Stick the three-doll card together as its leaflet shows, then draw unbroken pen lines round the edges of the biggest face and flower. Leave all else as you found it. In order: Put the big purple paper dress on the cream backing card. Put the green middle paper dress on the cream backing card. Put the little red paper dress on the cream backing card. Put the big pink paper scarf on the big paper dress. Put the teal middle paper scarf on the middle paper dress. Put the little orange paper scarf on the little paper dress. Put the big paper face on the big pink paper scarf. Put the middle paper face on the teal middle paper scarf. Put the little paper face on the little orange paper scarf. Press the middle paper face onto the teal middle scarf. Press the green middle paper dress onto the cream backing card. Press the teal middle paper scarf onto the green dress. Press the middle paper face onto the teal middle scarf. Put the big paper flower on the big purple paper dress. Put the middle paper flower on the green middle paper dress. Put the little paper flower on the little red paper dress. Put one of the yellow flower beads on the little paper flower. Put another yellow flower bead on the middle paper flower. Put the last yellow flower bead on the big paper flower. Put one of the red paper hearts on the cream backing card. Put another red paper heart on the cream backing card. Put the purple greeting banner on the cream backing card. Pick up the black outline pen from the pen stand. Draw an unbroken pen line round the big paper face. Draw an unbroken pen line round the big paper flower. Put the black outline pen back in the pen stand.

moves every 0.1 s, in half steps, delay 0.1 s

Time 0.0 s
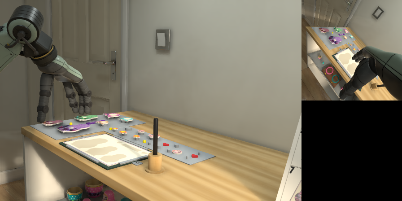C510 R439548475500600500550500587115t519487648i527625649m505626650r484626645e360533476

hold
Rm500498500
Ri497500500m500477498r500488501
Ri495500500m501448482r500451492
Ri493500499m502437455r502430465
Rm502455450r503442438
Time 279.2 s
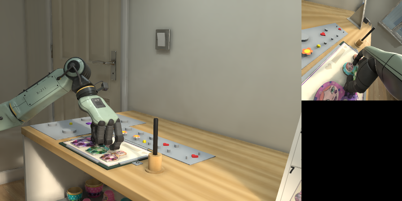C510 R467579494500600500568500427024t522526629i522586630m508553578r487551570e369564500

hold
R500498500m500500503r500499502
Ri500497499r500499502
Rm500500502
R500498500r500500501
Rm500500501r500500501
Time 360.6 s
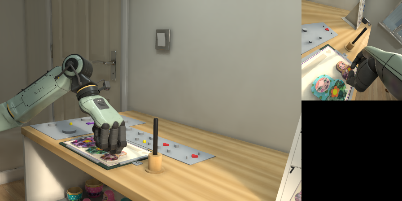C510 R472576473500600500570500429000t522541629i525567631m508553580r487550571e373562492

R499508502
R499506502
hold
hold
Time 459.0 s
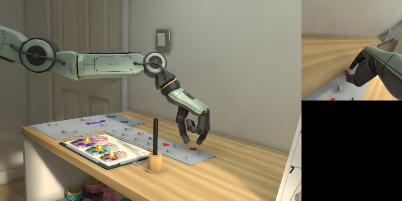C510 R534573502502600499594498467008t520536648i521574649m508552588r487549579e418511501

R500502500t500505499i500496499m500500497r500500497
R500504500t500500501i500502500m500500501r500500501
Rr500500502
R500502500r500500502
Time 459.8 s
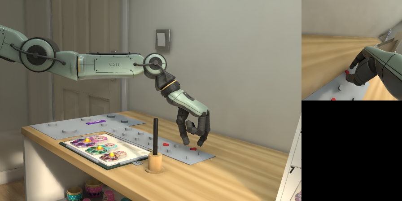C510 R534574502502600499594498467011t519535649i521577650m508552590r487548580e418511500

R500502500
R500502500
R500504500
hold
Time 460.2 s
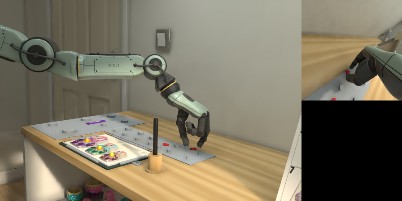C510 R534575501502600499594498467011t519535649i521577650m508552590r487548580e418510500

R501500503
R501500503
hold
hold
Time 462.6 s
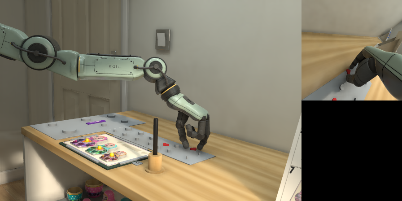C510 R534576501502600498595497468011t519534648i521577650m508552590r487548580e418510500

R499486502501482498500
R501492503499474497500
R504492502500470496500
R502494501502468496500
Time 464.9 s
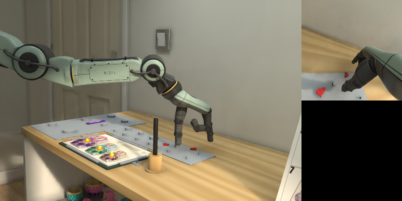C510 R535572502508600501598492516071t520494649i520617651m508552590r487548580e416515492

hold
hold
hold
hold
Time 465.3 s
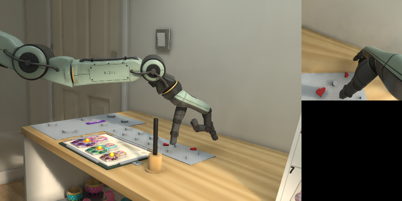C510 R535572502508600501598492516081t520487647i520624649m508552590r487548580e416515492

R500498500e500514500
Re500524500
Re500528500
Re500528500
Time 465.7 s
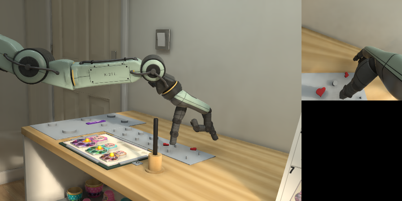C510 R536572502508600501598492516081t519487647i520624649m508552590r487548580e416520492

Re502532501
Re502532501
Re504530500
Re504528500
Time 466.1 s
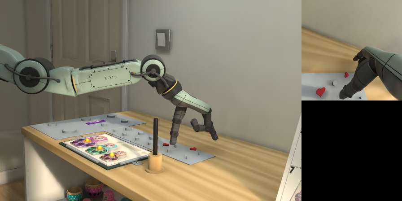C510 R535572502508600501598492516081t519487647i520624649m508552590r487548580e417527492

Re504524500
Re503520499
R500500500e502516501
Re502512501
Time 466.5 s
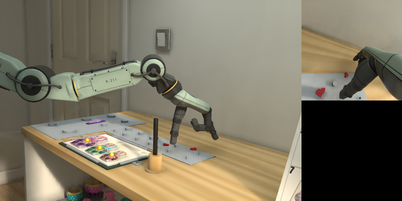C510 R536571502508600501598492516081t519487647i520624649m508552590r487548580e417532492

R500502500
hold
hold
hold
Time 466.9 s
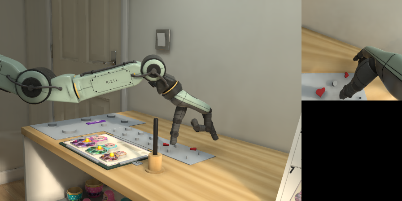C510 R536572502508600501598492516081t519487647i520624649m508552590r487548580e418532492

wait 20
Rt500502501i500499500
R500500500500498500500t500509501i500496501
R500500500500496500500t500512501i500494501
R498500499500494500500t500513501i500494500
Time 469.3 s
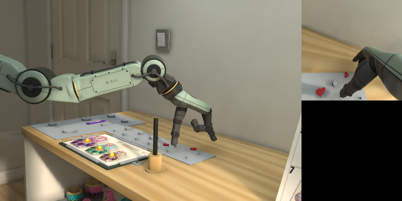C510 R536572502508600501598492517069t520496649i520615651m508552590r487548580e418532492

R498500499500490500500t500511500i500494499
R500502500500486500500t500511500
R500502500500486500500t500510497
R499502502500486500500t500510490i499498499
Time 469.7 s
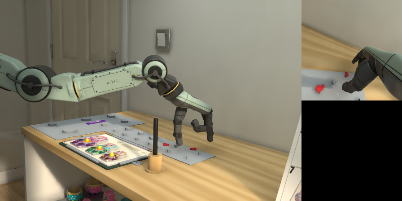C510 R536572502508600501596492526051t520510648i520609650m508552590r487548580e418530490

R497502501501484498500t502511483i500493499
R498502499501484498500t502509483i500490495
R501502498500484500500i501490490
R501500498500486500500t501506496i501491485
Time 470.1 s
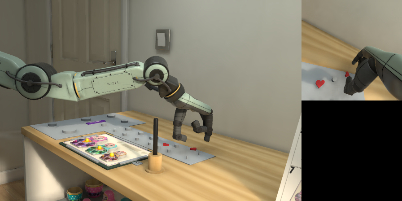C510 R536573502508600502592491538033t522523629i520597645m508552590r487548580e420527488

R498500499500490500500t500508499i502492485
R499500502500492500500t500510500i502491491
R499500502502494501500t500506500i501491497
R500504500i501495500
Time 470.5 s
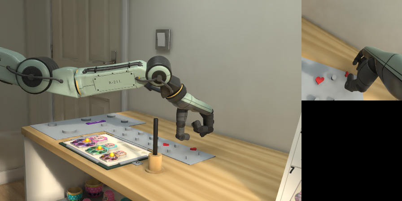C510 R535573502508600503589492544017t522532629i522585631m508552590r487548580e421523487

R500506500500500500500i501495500
R500510500t500499500i500495500
R500512500t501500500i500496500
R500512500t500498500i500499500
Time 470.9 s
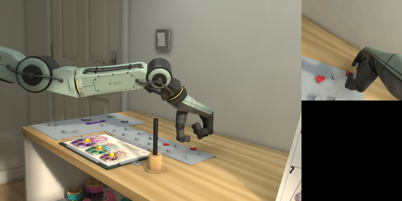C510 R536575502508600503589492544014t522532629i523579631m508552590r487548580e421523487

R501514498t500502499i500497498m500500498r500500499
R500516500t500502500i500499500m500501500r499500500
R500512500t500501500i500498500
R500510500i500501501m500500501r500500501
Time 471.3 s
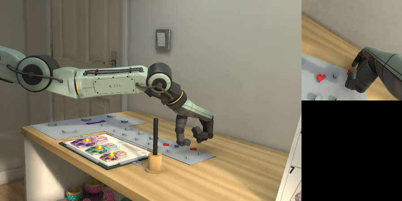C510 R536578502508600503589492544012t522534628i523578631m508553589r486548579e421523487

R500508500t500501500
R500506500t500501500
R499504502
hold
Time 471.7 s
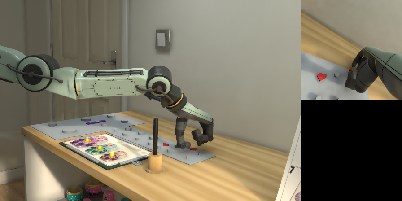C510 R536580502508600503589492544012t522534628i523579631m508552589r487548580e421523487

hold
R500500500
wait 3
R498502499
R498504499
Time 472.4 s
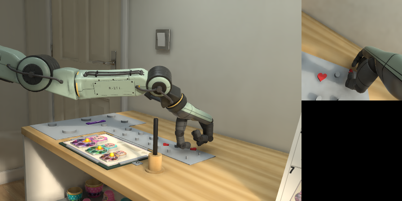C510 R536580502508600503589492544012t522534628i523579631m508552589r487548580e421523487

R499506497
R501506498
R500506500
R500504500
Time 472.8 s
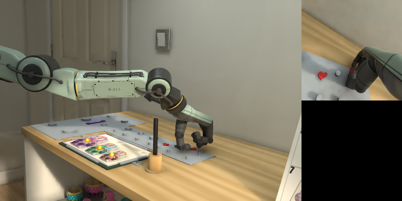C510 R536582502508600503589492544012t522534628i523579631m508552589r487548580e421523487

hold
hold
Rt500499501
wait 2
R498504499
hold
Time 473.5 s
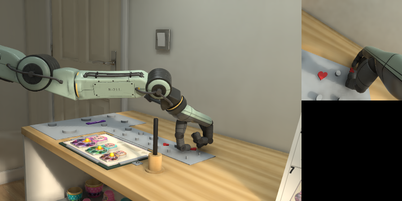C510 R536582502508600503589492544011t522535629i523579631m508552589r487548580e421523487

hold
hold
Rt500498501
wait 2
R499500502t500497501
R499498502
R502498501498502504500
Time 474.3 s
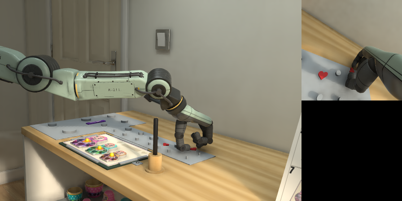C510 R535582502508600503589492544013t522533629i523579631m508552589r487548580e421523487

R502496501497504505500
R500498500497504505500
R497500501497504505500t500501500
R499500502e507462503
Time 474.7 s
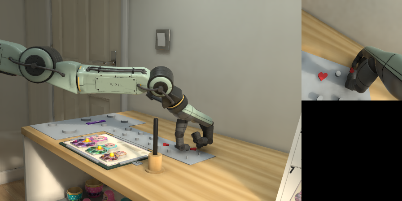C510 R535581502503600501591497541014t522532629i523579631m508552589r487548580e423515488

R500504500e506466501
hold
R498502499
Rt500501500
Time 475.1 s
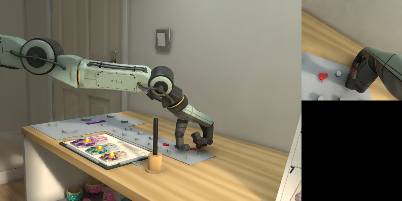C510 R535582501503600501591497541012t522534629i523579631m508552589r487548580e424511488

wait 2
Rt500503500i500496500
Rt500504500i501495500
Rt500504500i501495500
Ri501495500
Rt500502500i500495500
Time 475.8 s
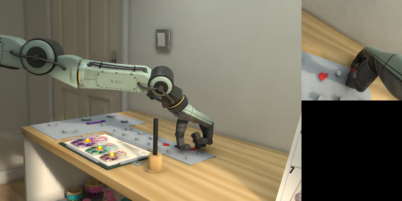C510 R535582501503600501591497541006t522538629i524574631m508552589r487548580e424511488

Rt500498499i500498499r500500499
R500502500t500499499i500498498m500500497r500500497
Rm500500496r500500496
Rt500502500i500497499m500500496r500500496
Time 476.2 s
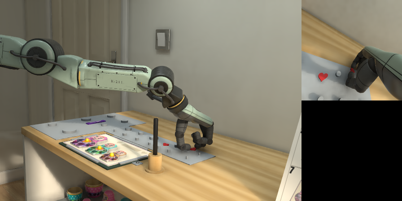C510 R535582502503600501591497541006t522537628i524573630m508552587r487549577e424511488

Rm500500497
Rm500500497r500501498
Rt500501499r500501498
hold
hold
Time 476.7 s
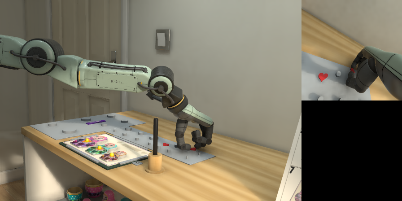C510 R535582502503600501591497541006t522537628i524572631m508552583r487550573e424511488

R498498499e499508502
R498496499e496518500
R498496499e496526500
R498496499t500502500i500497499e496532500
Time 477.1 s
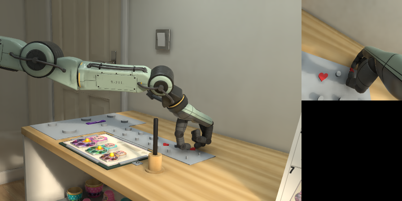C510 R535581501503600501591497541005t522538628i524571630m508552582r487550573e423515488

R496496498
R495496497i500498500
R495496497t500501500
Rt500501500
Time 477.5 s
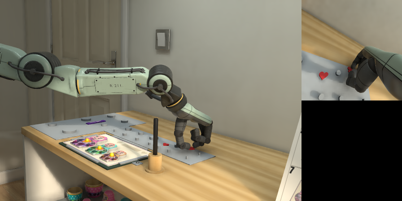C510 R534581501503600501591497541002t522539628i524569630m508552582r487550573e421522488

R497500501t500502501i500498501m500500507r500499507
Rt500505501i501496501
Rt500505500i501495500
R500498500t500505500i501496500r500500501
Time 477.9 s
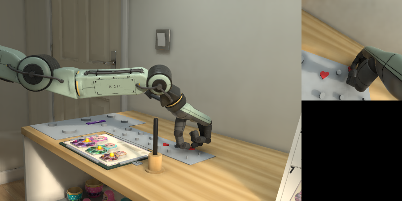C510 R534581501503600501591497541000t522544629i525565631m508552589r487548580e421522488

Rt500504500i500497500
Rt500504500
R500498500t500504500
R500492500t500501499i500498499r500500499
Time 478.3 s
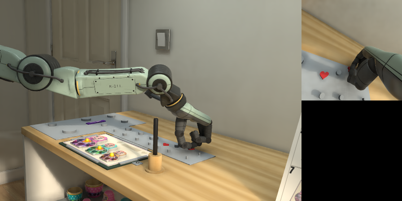C510 R534581501503600501591497541000t522547629i525563632m508552589r487548580e421522488

R500490500t500502498i500497498m500500497r500500497
Rm500500496r500500496
Rm500500496r500500496
Rm500500497r500501497
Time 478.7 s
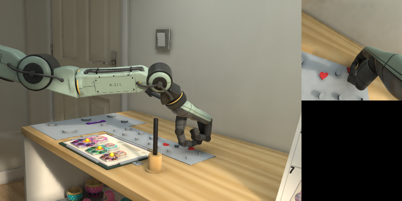C510 R534579501503600501591497541000t522547628i525562631m508552585r487548576e421522488

Rm500500497r500501498
R496496503500502500500t500501499i500499499m500500499
R491488505499504502500t500496500i499505500m500500502r500500502
R482488509499508502500t500491500i498512500r500499505
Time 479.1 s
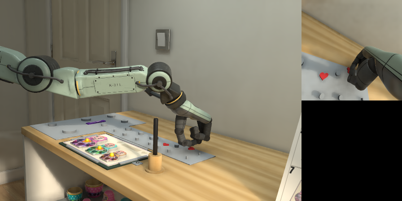C510 R533578501503600500592497540000t522546628i525564631m508552584r487549574e420525488

R474494512500514500500t500490501i498513500m500500503r500499505
R466502515499518502500t500493500m500500503
R463502517499522502500
R460500518499524502500m500500503
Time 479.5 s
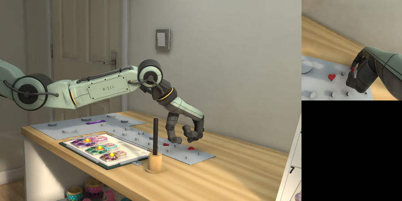C510 R526577504503600500596497527008t522537628i523576631m508552588r487548579e414541492

R458502518499522502500
R461502517499522502500
R464502518500520504500
R469502514500518504500
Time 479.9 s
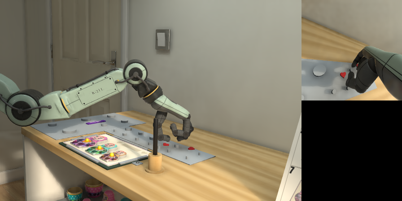C510 R518577508502600500599498511009t522537628i523577631m508552590r487548579e407551496

R474506512499514502500
R482508509499508502500
R494510504499504502500
R500508500
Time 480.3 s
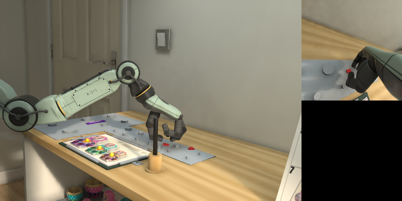C510 R514579510501600499600499503009t522537628i523577631m508552590r487548579e404555499

hold
hold
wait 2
R500502500
R499506502
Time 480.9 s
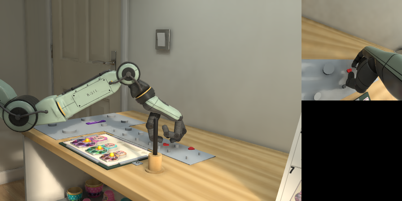C510 R514580510501600499600499503009t522537628i523577631m508552590r487548579e404555499

R501508503
R502506501
R500506500
hold
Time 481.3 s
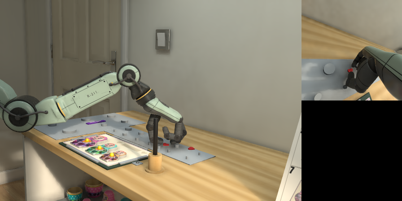C510 R514581510501600499600499503009t522537628i523577631m508552590r487548579e404555499

R498504499
hold
hold
Rt500499501
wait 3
R502502501
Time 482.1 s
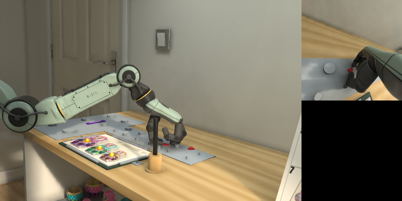C510 R514582510500600499600500503008t522537629i523577631m508552590r487548579e404556499

hold
Rt501499500
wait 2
Rt500503500i500496500
Rt500504500i501495500
Rt500504500i501495500
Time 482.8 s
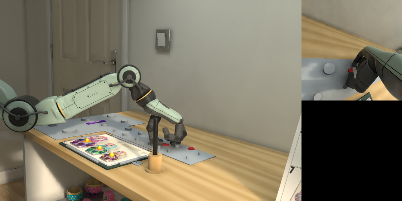C510 R514582510500600499600500503006t522538629i524575631m508552590r487548579e404555499

Ri501495500
Rt500497500i500499500
Rt500498499i500499499m500500498r500500499
Rm500500497r500500498
Rm500500497r500500497
Rm500500497
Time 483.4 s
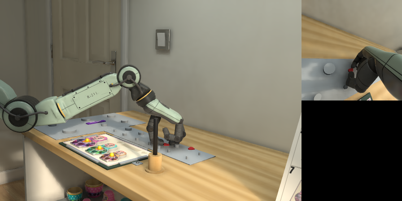C510 R514582510501600499600499503005t522538628i524572630m508552587r487548578e404556499

hold
Rr500501499
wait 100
Rt500501500m500500499
Ri500498499m500500498r500500498
Rt500503499i500497499m500500497r500500497
Rm500500497
Rr500501498
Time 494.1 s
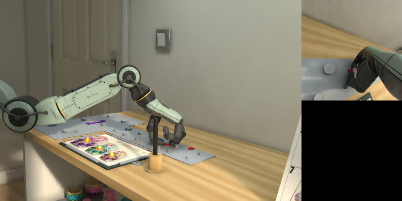C510 R514582510501600499600499503004t522539628i524572630m508552583r487549573e404555499

Rm500501498
hold
Rr500500499
hold
hold
Rt500501500
Rm500500501r500500501
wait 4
R499498502m500499501r500499501
hold
hold
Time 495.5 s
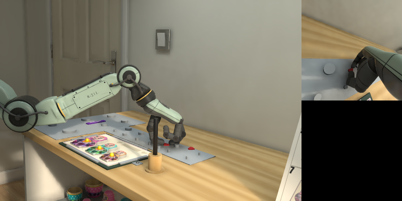C510 R514582510501600499600499503004t522539628i524571630m508552582r487549573e404555499

R500498500
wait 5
R500496500
hold
Rt500502499
hold
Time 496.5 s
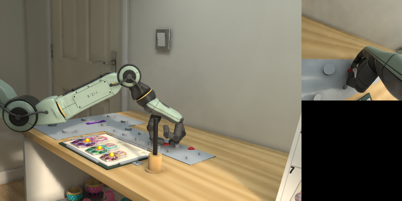C510 R514581510501600499600499503003t522539628i524571630m508552582r487549573e404555499

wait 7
R500498500
hold
hold
hold
R500496500
R499490502
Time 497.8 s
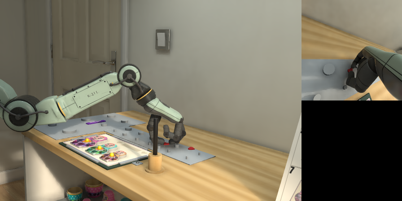C510 R514581510501600499600499503003t522539628i524571630m508552582r487549573e404555499

R499488502
R497486501
R496484500
R491482500500502500500
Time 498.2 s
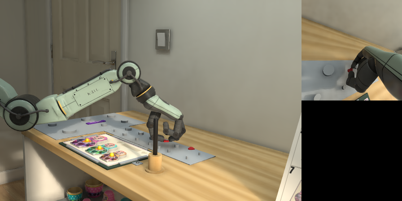C510 R514578511501600499600499503003t522539628i524571630m508552582r487549573e405554499

R480486499500504500500
R466492501500506500500
R453498502500508500500
R445500500499510502500
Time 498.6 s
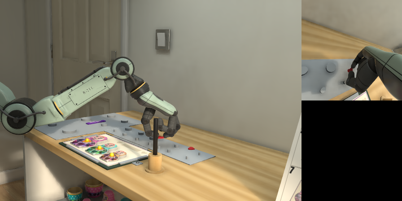C510 R507576511502600499600498499003t522539628i524571630m508552582r487549573e400560500

R438500499501512503500
R434500499501514503500
R431500500499514502500
R431500500499514502500
